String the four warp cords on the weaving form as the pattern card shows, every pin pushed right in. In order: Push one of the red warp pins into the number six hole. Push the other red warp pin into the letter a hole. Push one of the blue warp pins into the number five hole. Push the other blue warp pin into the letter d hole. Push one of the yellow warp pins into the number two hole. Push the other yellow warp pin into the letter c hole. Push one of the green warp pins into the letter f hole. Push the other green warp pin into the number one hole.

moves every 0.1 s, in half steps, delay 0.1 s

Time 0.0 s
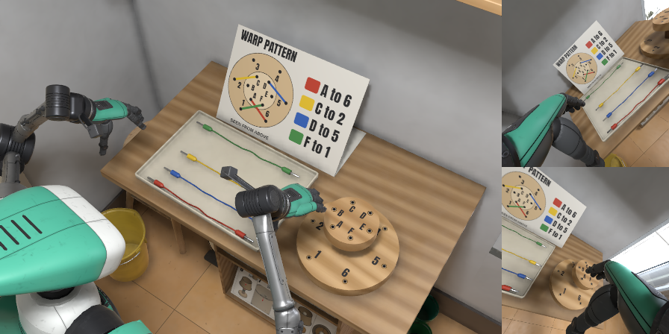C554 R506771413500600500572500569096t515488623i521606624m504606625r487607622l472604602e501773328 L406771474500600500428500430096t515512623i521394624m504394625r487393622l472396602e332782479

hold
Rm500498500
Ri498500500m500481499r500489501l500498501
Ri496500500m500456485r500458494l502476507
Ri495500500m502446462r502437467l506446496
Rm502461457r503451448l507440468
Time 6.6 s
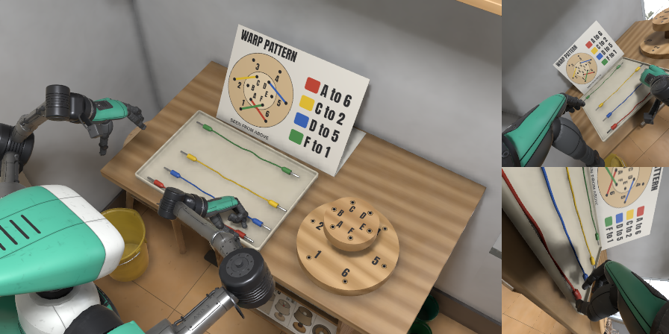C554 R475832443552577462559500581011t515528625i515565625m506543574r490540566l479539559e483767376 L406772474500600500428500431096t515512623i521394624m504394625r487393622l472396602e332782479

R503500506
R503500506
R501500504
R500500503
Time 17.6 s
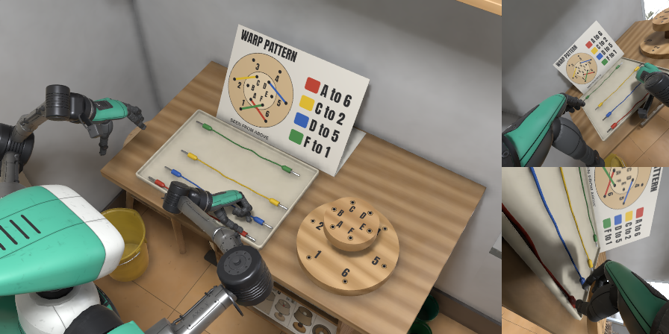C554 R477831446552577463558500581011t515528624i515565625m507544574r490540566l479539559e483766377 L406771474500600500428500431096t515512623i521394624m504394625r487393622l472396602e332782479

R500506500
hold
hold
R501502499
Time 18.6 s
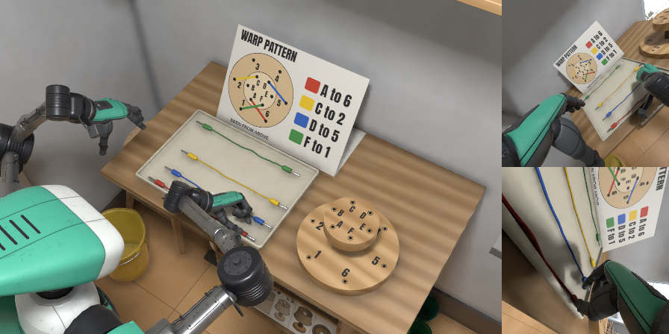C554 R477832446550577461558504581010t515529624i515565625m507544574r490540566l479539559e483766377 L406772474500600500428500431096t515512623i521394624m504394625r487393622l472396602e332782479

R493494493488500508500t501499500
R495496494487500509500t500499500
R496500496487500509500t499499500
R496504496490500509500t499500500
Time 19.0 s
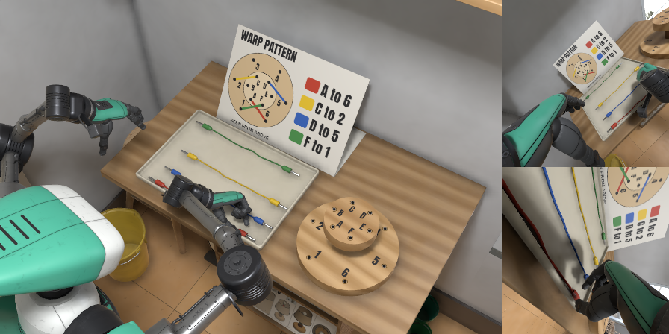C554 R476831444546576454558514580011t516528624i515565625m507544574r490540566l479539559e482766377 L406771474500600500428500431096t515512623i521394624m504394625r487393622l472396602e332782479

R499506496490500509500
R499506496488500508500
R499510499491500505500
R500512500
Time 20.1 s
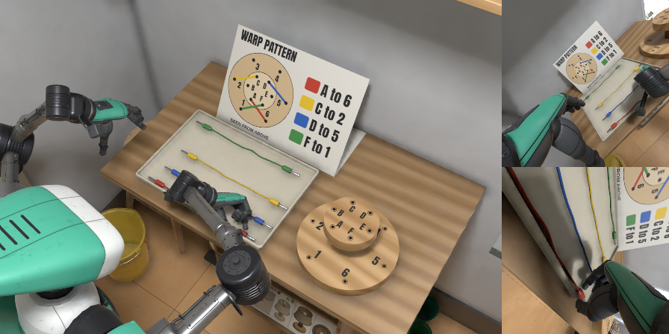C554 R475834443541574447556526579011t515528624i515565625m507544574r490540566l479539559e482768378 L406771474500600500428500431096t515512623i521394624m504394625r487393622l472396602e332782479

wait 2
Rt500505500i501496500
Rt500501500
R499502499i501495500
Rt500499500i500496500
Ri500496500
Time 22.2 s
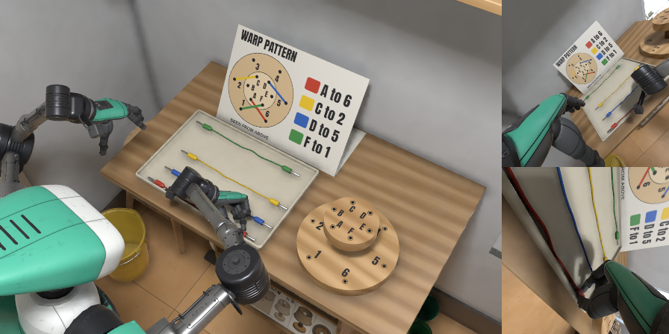C554 R475834444538573444556531577000t515536623i516558625m507544564r490542557l479541552e481768379 L406772474500600500428500431096t515512623i521394624m504394625r487393622l472396602e332782479

R499496501m500501499r500501499l500501499
R500496503
R501496504
R504498504t500501500i501497500
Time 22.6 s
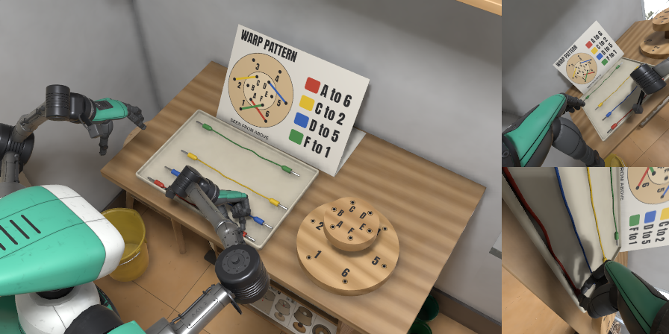C554 R475833444538573444556531577000t515540622i517553623m507545563r490542556l478542551e481768379 L406771474500600500428500431096t515512623i521394624m504394625r487393622l472396602e332782479

R505500506t501499500i500499500m500499502r500500502l500499502
R507500507t501500500i500498500m500499503
R507502510t501502500r500500502l501499502
R507502510i500497500
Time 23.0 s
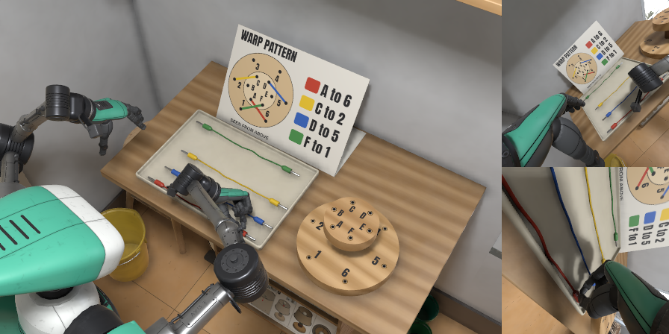C554 R476833446538573444555531577000t515538622i517552624m507544565r490542558l478541552e481768379 L406771474500600500428500431096t515512623i521394624m504394625r487393622l472396602e332782479

R507502507t501502500i500499500m500500501
R506504503r500499501l500500501
Rm500500501
Rt502503499
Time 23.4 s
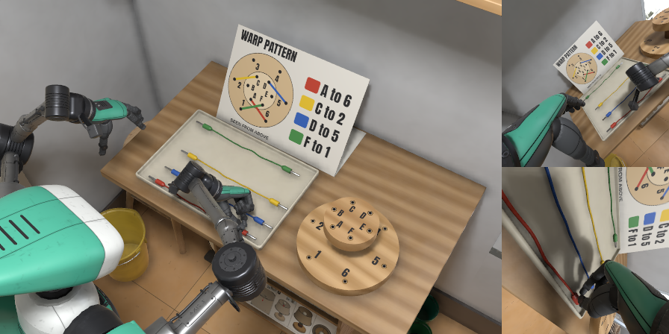C554 R477833447538573443556531577000t513537623i517551624m507544566r490542559l479541553e480768380 L406771474500600500428500431096t515512623i521394624m504394625r487393622l472396602e331782479

hold
hold
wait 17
R501492499501500499500m499500501r500500501l500499501
R500484497504500496500m499500502r500500502l500499502
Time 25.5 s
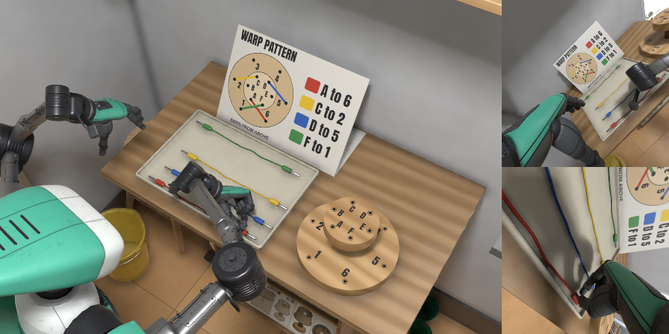C554 R477833447538573444555531577000t513537623i517551624m507544566r490541559l478541554e480768380 L406771474500600500428500431096t515512623i521394624m504394625r487393622l472396602e332782479

R499478496510498493500t501504499i500498499m500499503r500500502
R497480494515498489500t501505499i501496499
R495484491518500487500t500498502i499503502m500500506r500499505l501499504
R494488487519502485500t500500502i500501502e512496486
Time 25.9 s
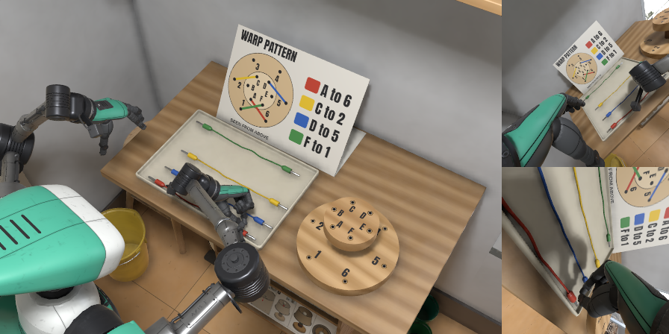C554 R477829446542575449556523580000t515539623i517551624m507543569r490541561l478540556e481766378 L406771474500600500428500431096t515512623i521394624m504394625r487393622l472396602e332782479

R491492484519500485500t500502501i500499501
R490496482518500487500t500505500l500500501
R489496485515500489500t502516495i503484494m500500499r500500499l500500499
R492498488510500493500t504532484i506468482m500500497r500500497l500500498
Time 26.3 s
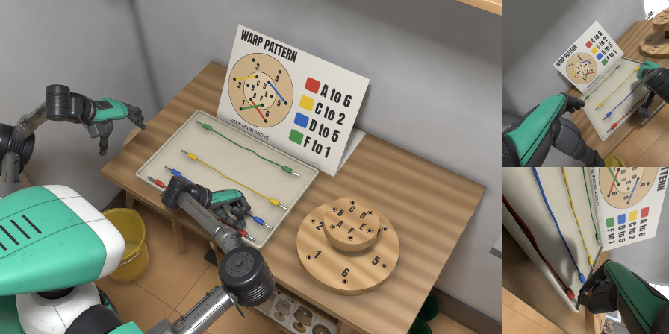C554 R476828444550577459558506581000t515540625i517552626m506544574r490540566l479539559e484764376 L406772474500600500428500431096t515512623i521394624m504394625r487393622l472396602e332782479

R495500494504500496500t507542472i509457469l501500497
Rt508542472i507458468m500500497r500500497
Rt511538474i508461470m500500497r500500497l501500497
Rt511525484i504482485m500500497
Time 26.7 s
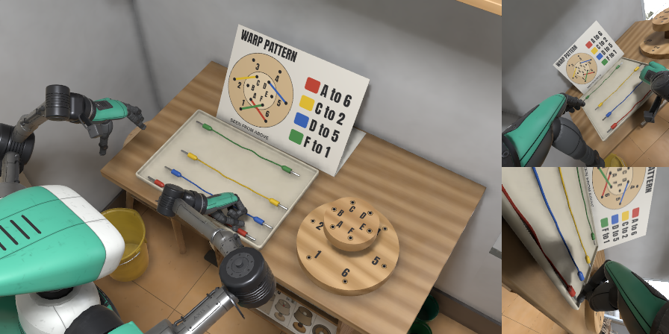C554 R475828442553577463558500582000t509557617i520530616m506545571r491540563l480539557e484764375 L406771474500600500428500431096t515512623i521394624m504394625r487393622l472396602e332782479

Rt510519488i502492494m500500499r500500498
Rt507511495i499502502
Rt502490506i495529514m500498500r499500500
Rt499458512i493553516m500497502r500500502l500500501
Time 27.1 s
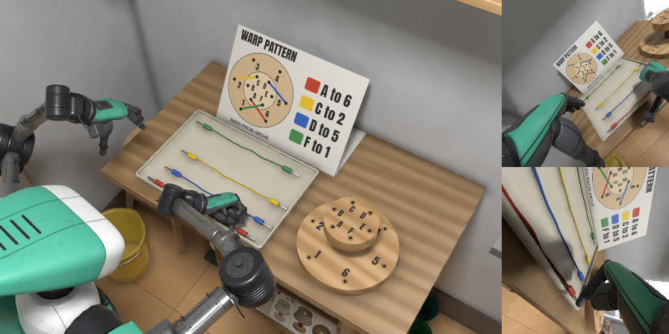C554 R475828442552577463558500582000t510560615i522526613m506548570r491540560l480539554e484764375 L406771474500600500428500431096t515512623i521394624m504394625r487393622l472396602e332782479

Rt503438509i493574509m500498501r500499503l500500503
Rt506444504i496557501m500498503r500500502
Rt504466497i500528496m500498503r500500502
Rt503483496i501510497r500500502l500500502
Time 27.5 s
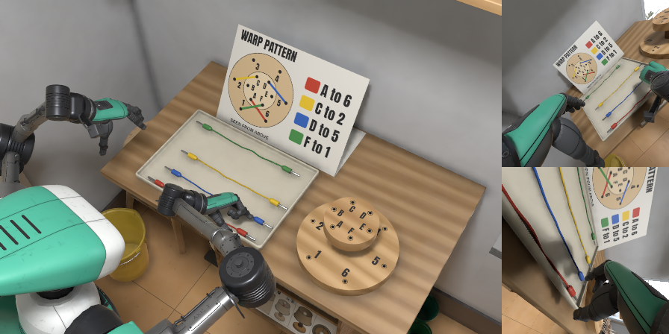C554 R475828442552577463558500582051t512505626i514596626m506545572r490539563l479539557e484764375 L406771474500600500428500431096t515512623i521394624m504394625r487393622l472396602e332782479

hold
Rt501496499r500500502
Rt500508501i500496501l500500501
Rt500515502i500491501
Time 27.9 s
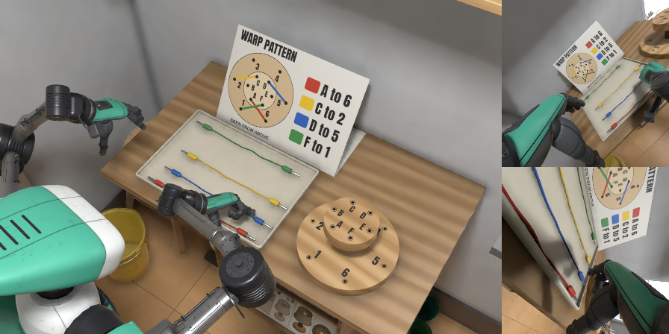C554 R475828443552577463558500582071t515488623i515603624m506544574r491539565l479539559e484764375 L406771474500600500428500431096t515512623i521394624m504394625r487393622l472396602e332782479

Rt500515499i500489500
Rt500512493i500494499
Rt500511486i500497497
Rt501510485i500494490
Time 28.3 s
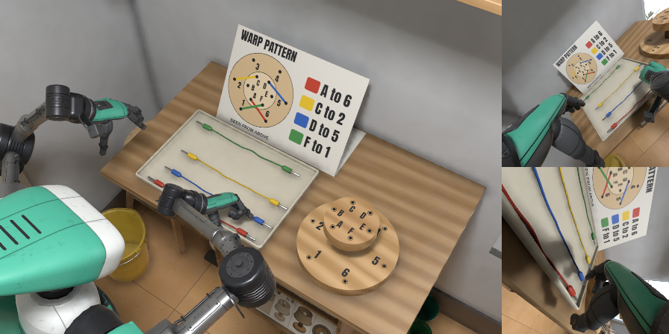C554 R475828443552577463558500582046t515506622i515590626m506544574r491540566l479539559e484764375 L406771474500600500428500431096t515512623i521394624m504394625r487393622l472396602e332782479

Rt501510489i501489482
Rt501512495i501490485
Rt501508498i501491492
Ri501490498
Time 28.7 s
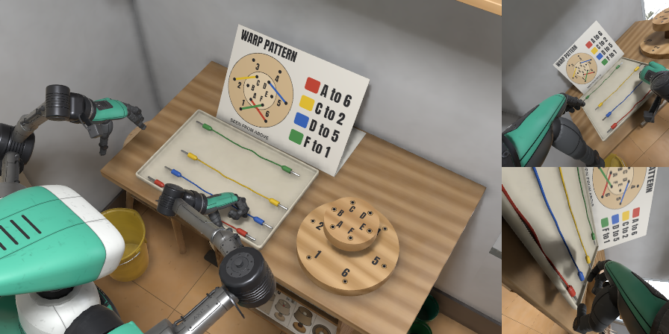C554 R475828442552577463558500582026t516520607i516578609m506544574r491540566l479539559e484764375 L406771474500600500428500431096t515512623i521394624m504394625r487393622l472396602e332782479

Rt501500500i501495500
Rt500499500i501495500
hold
Rt500503500i500498500
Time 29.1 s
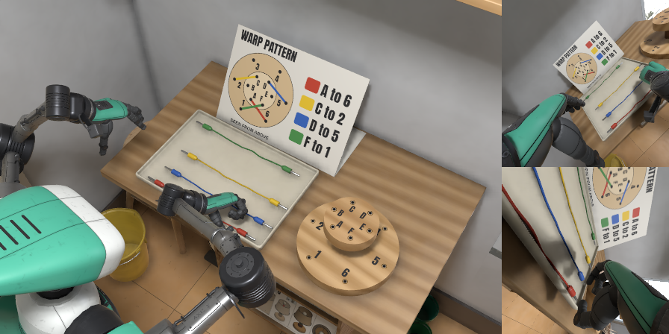C554 R475828442552577463558500582018t517523607i517570608m506544574r491540566l479539559e484764375 L406771474500600500428500431096t515512623i521394624m504394625r487393622l472396602e332782479

Rt500503499i500497499m500500499r500501500
Rt500499500i499500500m501500500
Rt500501500i500498500
Ri500501500
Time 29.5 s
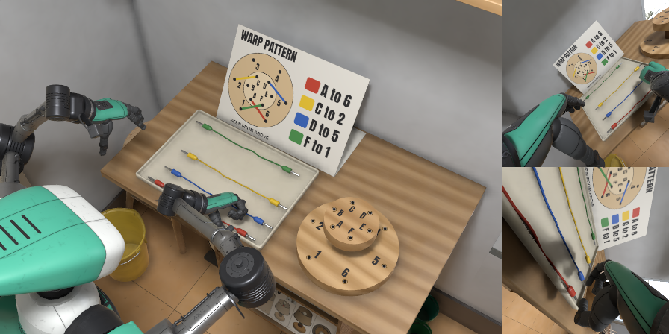C554 R475828442552577463558500582016t517525606i517567608m507544574r491540566l479539559e484764375 L406772474500600500428500431096t515512623i521394624m504394625r487393622l472396602e332782479

Rm499500500
Ri500501500
hold
Rt500501500i500499500
R501502499
R503506497
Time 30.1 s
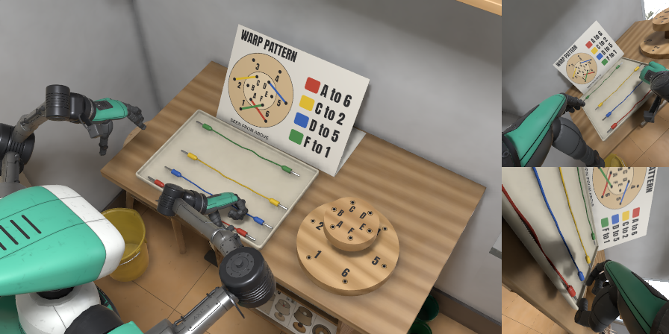C554 R475828443552577463558500582014t517527606i517567608m506543574r491540566l479539559e484764375 L406772474500600500428500431096t515512623i521394624m504394625r487393622l472396602e332782479

R506510497t500503499i500497499m500500499r499500499l500501499
R507512499t500501500i500499500m501500500r499500500l500501500
R506512500t501504499i501496499m500500499r500500499
R506512500t500501501i500499501m500500501r500500501l500500501
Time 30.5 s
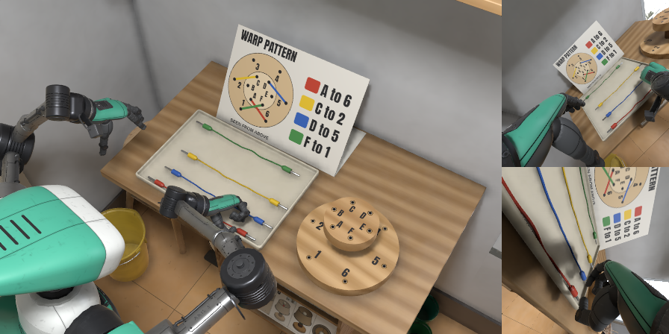C554 R476830442552577463558500582011t517529606i517566607m506543574r490540565l479539559e484765375 L406771474500600500428500431096t515512623i521394624m504394625r487393622l472396602e332782479

R507512499t500502499i500497499m500501500r501500500l500499500
R509514498t500499501i499501501m500500501r500500501
R507514496
R506514497
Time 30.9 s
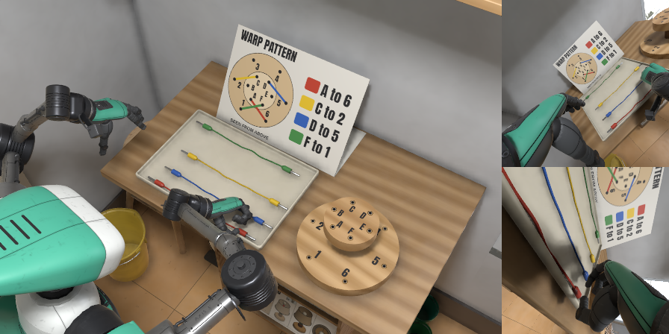C554 R477833442552577463558500581009t517530606i518564608m506543574r490540566l479539559e485766375 L406771474500600500428500431096t515512623i521394624m504394625r487393622l472396602e332782479

R504510499
R503506500
R500502500
hold
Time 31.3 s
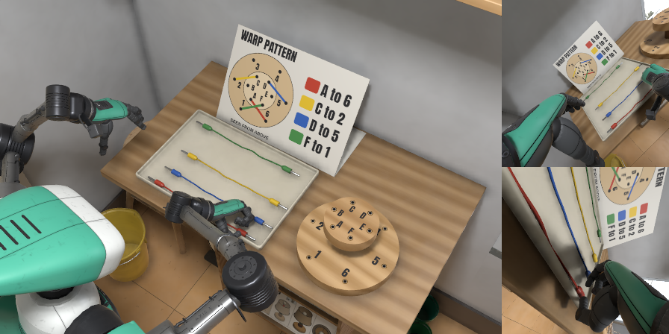C554 R478835442552577463558500582010t517529607i517565608m506543574r490540566l479539559e485767374 L406771474500600500428500431096t515512623i521394624m504394625r487393622l472396602e332782479

hold
R500502500
R500504500
Rt501500500
R503504500
R506504503t502500500
R504504504
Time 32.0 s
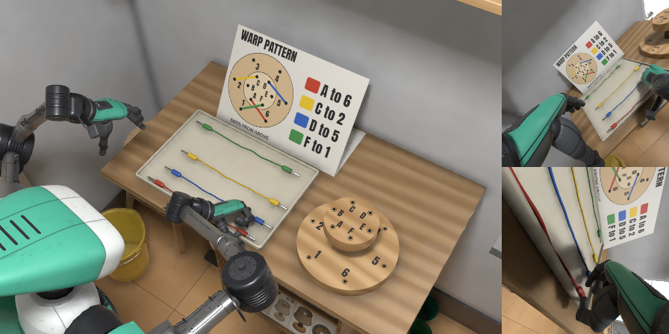C554 R478835442552577463558500582009t516530606i517565608m506543574r490540566l479539559e485767374 L406771473500600500428500431096t515512623i521394624m504394625r487393622l472396602e332782479

R503502503
hold
hold
R501502501t503500501
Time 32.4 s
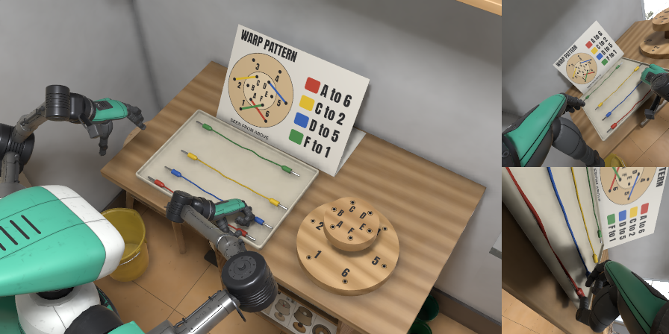C554 R479835442552577463558500582009t517530606i517565608m506543574r490540566l479539559e485767375 L406771473500600500428500431096t515512623i521394624m504394625r487393622l472396602e332782479

hold
R503502503
R505502506t503500501
R505502506
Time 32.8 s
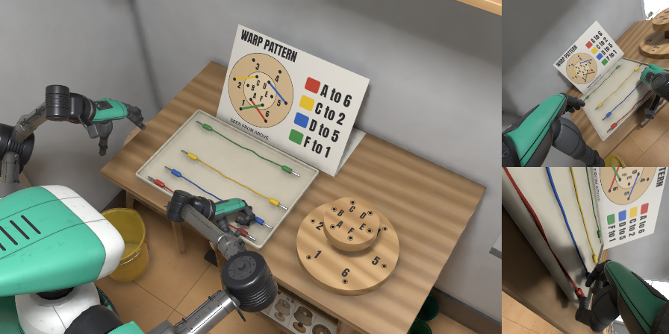C554 R479835443552577463558500582010t517529606i517565608m506543574r490540566l479539559e485767375 L406771473500600500428500431096t515512623i521394624m504394625r487393622l472396602e332782479

R504504504
R503504503
R503502503
hold
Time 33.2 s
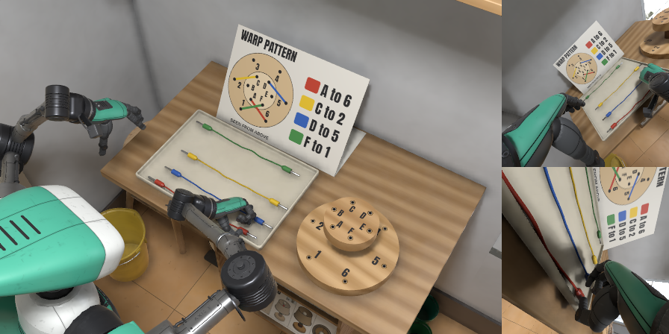C554 R480835444552577463558500582010t517529607i517565608m506543574r490540566l479539559e485767375 L406771473500600500428500431096t515512623i521394624m504394625r487393622l472396602e332782479

Rt502501500
R500502500t500501500
hold
hold
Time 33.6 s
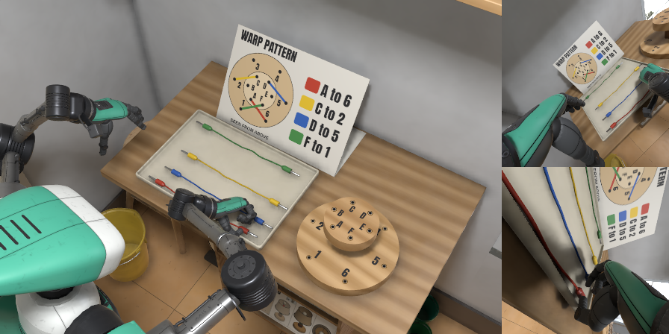C554 R480835444552577463558500582009t518530607i517565608m506543574r490540566l479539559e485768375 L406771474500600500428500431096t515512623i521394624m504394625r487393622l472396602e332782479

R500502500t499501499i500498499
R500504500t500503498i501496498m500500498r500500498l500501499
R500506500i501496498m500500497r500500497l501500497
R500506500t500503499m500500497r500500497l501500497
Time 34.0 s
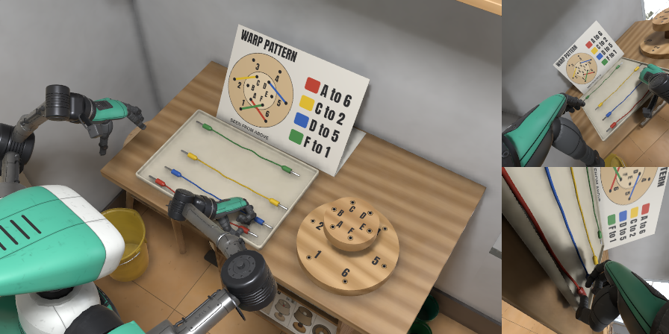C554 R480836444552577463558500582006t517532605i518562607m506543573r490540565l479539559e484768375 L406771474500600500428500431096t515512623i521394624m504394625r487393622l472396602e332782479

R500506500i500498500m500500497r500500497l501500497
R501506499t501499501i500502501m500500502r500500502l500500502
R501506499t501497502m500500502r500500502l500500502
Rt502497503i499502501m500500502
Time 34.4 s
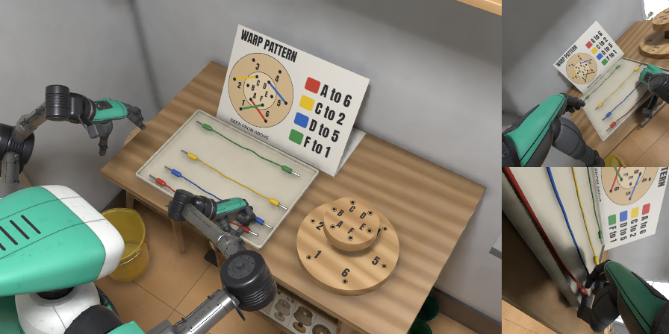C554 R480836444552577463558500582004t516533604i518562607m506543572r490540564l479539557e484768375 L406771474500600500428500431096t515512623i521394624m504394625r487393622l472396602e332782479

Rm500500502r500500502l500500502
Rt503497503
Rt503496503r500500501
R501504499t504496503
Rt504496503
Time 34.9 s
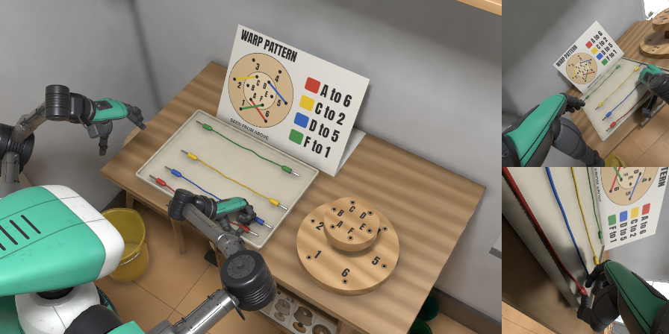C554 R480836444552577463558500582005t516532605i518563608m506543574r490540566l479539560e484768375 L406771474500600500428500431096t515512623i521394624m504394625r487393622l472396602e332782479

R503504500t504496503
R506504500t504496503
hold
hold
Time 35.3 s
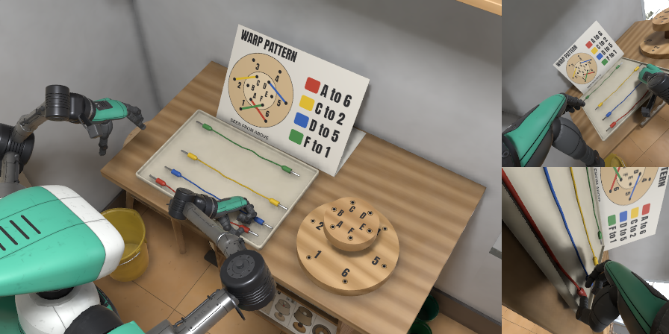C554 R480836445552577463558500582008t517530607i518563608m506543574r490540566l479539560e484768376 L406771474500600500428500431096t515512623i521394624m504394625r487393622l472396602e332782479

Rt504498502
hold
Rt502502500i500497500
Rt501505499i501495500
Rt500505499
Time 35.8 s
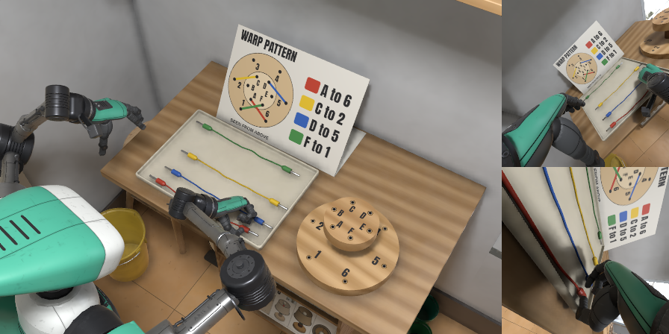C554 R480836445552577463558500582007t517531607i518562608m506543574r490540566l479539560e484768375 L406771473500600500428500431096t515512623i521394624m504394625r487393622l472396602e332782479

Ri501495500
R501504499t501502500i500495500
Rt501499499i500498499
Rt502502498i501497497m500500497r500500497l500500498
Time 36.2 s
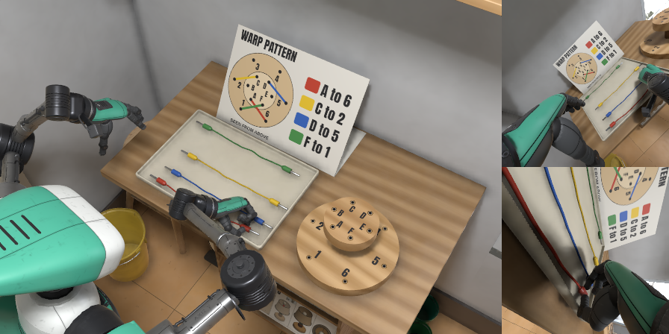C554 R480836445552577463558500582002t516534607i518558609m506543574r490540566l479539560e484768375 L406771474500600500428500431096t515512623i521394624m504394625r487393622l472396602e332782479

Rl501500497
Rt502503499i501495498m500500497r500500497
Rm500500497r500500497l501500497
hold
Rm500500497r500500497l500500498
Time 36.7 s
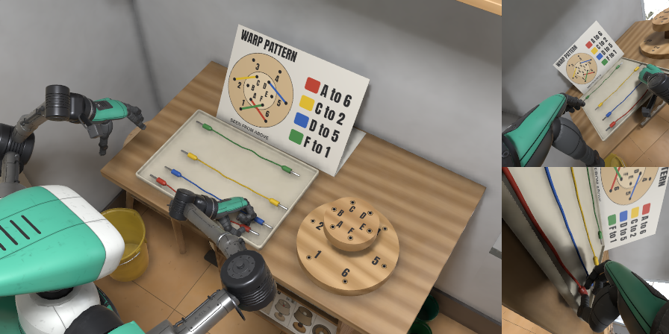C554 R480836445552577463558500582002t516534606i519558608m506543570r490540562l479539556e484768375 L406771473500600500428500431096t515512623i521394624m504394625r487393622l472396602e332782479

hold
Rm500500497r500501498l500501498
R500500500
R500496500
R499488501m500501499r499501498l500501499
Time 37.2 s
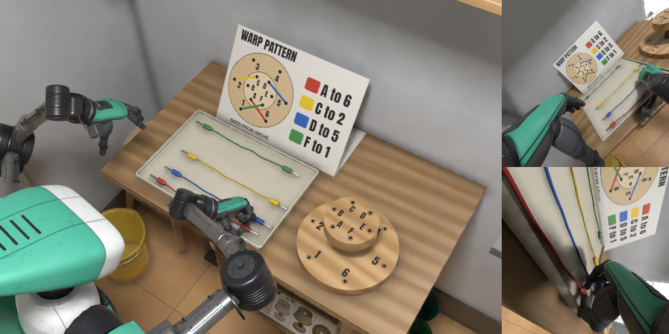C554 R480836445552577463558500582002t517534606i519558608m506543566r490541559l479540553e484768375 L406771474500600500428500431096t515512623i521394624m504394625r487393622l472396602e332782479

R499482501i500496498
R499480501t500502499i500498498m500501500r500501500l500501500
R499480501m500500502r500500502l500500501
R499482501l500500502
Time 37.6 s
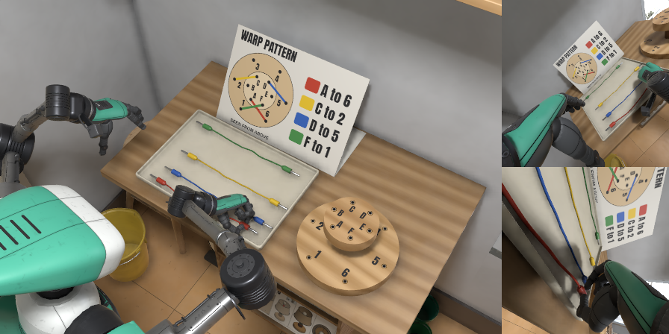C554 R480833445552577463558500582002t518534606i518557608m506544565r490542558l479541553e484767375 L406771474500600500428500431096t515512623i521394624m504394625r487393622l472396602e332782479

R499482501m500500502
R500486500
R500490500
R499494499
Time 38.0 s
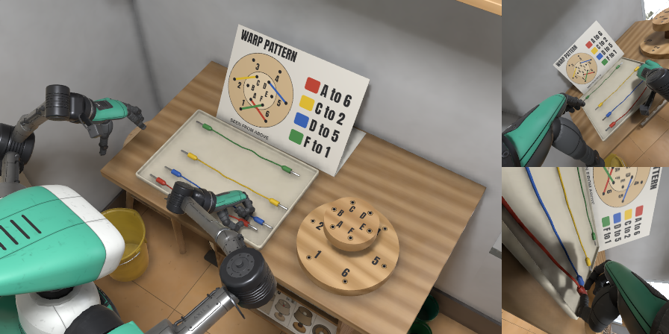C554 R480830445552577463558500582002t518534606i518558607m506544567r490541560l478541554e484765375 L406771474500600500428500431096t515512623i521394624m504394625r487393622l472396602e332782479

hold
hold
R500500500
hold
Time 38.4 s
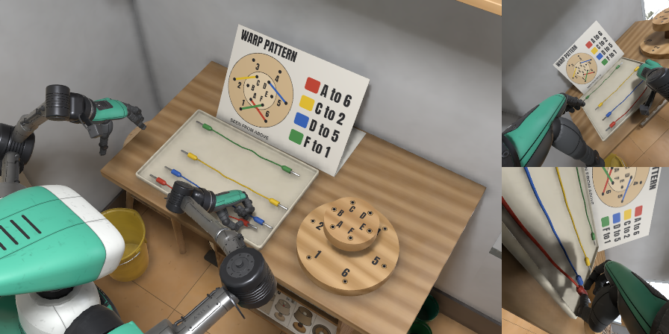C554 R480829445552577463558500582002t518534606i518558607m506544567r490541560l478541554e484764375 L406771474500600500428500431096t515512623i521394624m504394625r487393622l472396602e332782479

Rt499503499i500496499
Rt499504498i501495498m500500499r500500499l500500499
Rm500500497r500501498l500500498
Rt500506497i501494497r500501497l500501498
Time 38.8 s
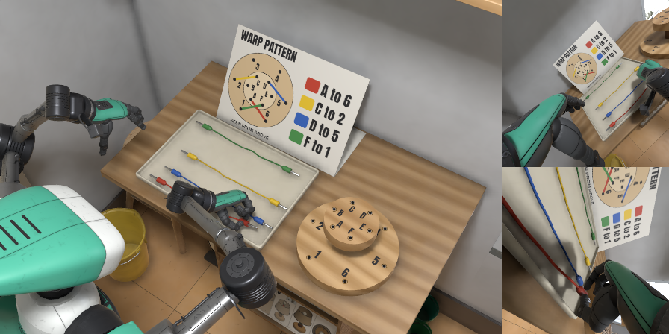C554 R480829445552577463558500582002t517534606i518557608m506544567r490542559l478541554e484765375 L406771474500600500428500431096t515512623i521394624m504394625r487393622l472396602e332782479

Rm500501497l500501498
Rr500501498
hold
hold
R503498503501500504500
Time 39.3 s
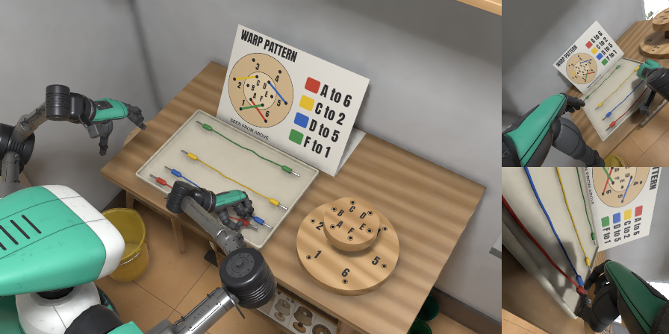C554 R480829445552577463558500582002t517534606i518557608m506545563r490543556l478542551e484765375 L406771474500600500428500431096t515512623i521394624m504394625r487393622l472396602e332782479

R505494506504498507500
R508494509508496512500
R511492512509494516500
R515492514510492520500
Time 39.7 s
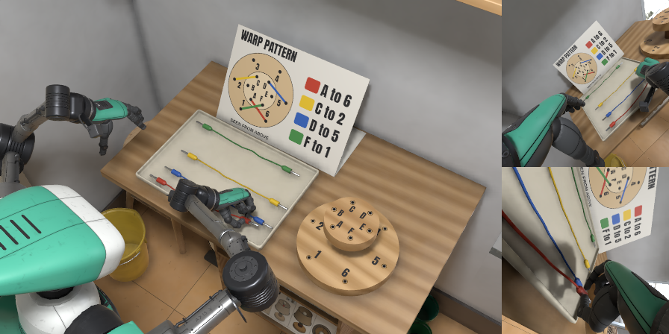C554 R481829447548581467556501583002t517534606i518557608m506545563r490543556l478542551e486764373 L406771474500600500428500431096t515512623i521394624m504394625r487393622l472396602e332782479

R516492515513492523500
R516494515513492523500
R516492515513490523500
R518490516514490522500
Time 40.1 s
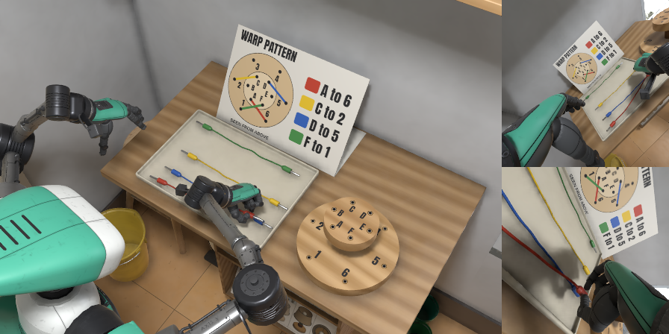C554 R484828451536590476551502586002t517534606i518557608m506545563r490543556l478542551e490765366 L406771474500600500428500431096t515512623i521394624m504394625r487393622l472396602e332782479

R520490517516492523500i501493497
R520492517513492523500t502504499
R520492517513492523500t501503499i500497499
R519492515513492523500t500499502i499500502m500499511r500497510l501497508
